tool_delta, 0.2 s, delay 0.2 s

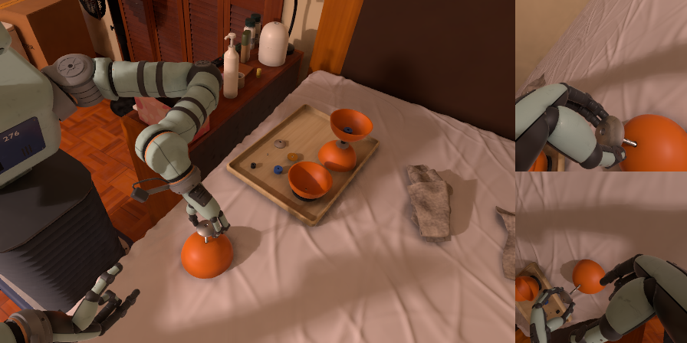R -164 484 187, 52 0 85, 15 98 -10, 45, tips 13 0 105, 13 78 106, 5 37 63. L -59 570 348, 0 100 1, -90 0 44, 36, tips 13 -13 104, 18 -61 105, 3 -61 105. Base. Camera 687, 7 74 67, 100 -9 0

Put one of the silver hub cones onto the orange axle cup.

R500500500500500500499t500501500i500500500m500500500 L500501504500500500486t500491499i500505499m500502500 B500500500
